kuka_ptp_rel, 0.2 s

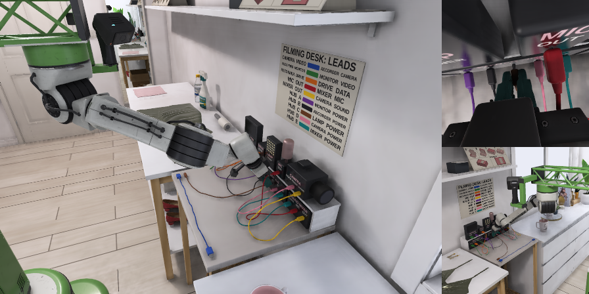R joints 48 82 -123 98 41 -47 78, 945 -50 850, 50 1 -87, 1 -100 -1, 11. Torso joints 462. Base. Camera 473 -799 1492, 30 82 -48, 94 -35 -1

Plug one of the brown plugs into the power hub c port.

PTP_REL {A1 -0.28, A2 0.00, A3 0.12, A4 -0.46, A5 0.35, A6 0.13, A7 -0.26}
GRIP(0.0)
